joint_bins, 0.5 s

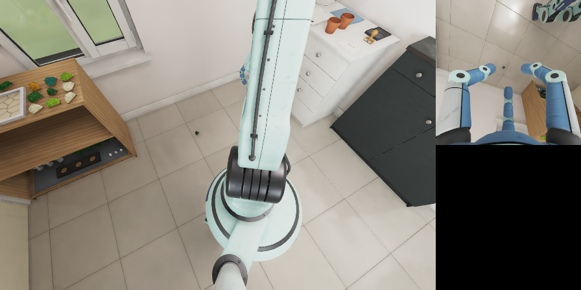R joints 69 26 111 6 42 -126, 168 -429 1001, 0 0 -100, 60 80 0, 51, tips 0 -34 147, 29 17 146, -29 17 147. Torso joints 322. Base. Head -60 62. Camera 1 154 1554, 23 -41 -88, -87 -50 0

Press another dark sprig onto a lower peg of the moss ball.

128 128 127 128 128 128 92 128 128 128 128 128 128 128 128 128 128 152 93 122 128 128
